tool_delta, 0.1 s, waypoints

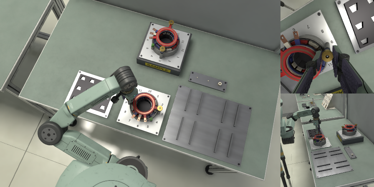R -59 1076 337, 0 100 0, -69 0 72, 23. Base. Camera 1193, 0 95 31, 100 0 0

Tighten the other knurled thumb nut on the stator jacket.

R499501499500500494495 B500500500
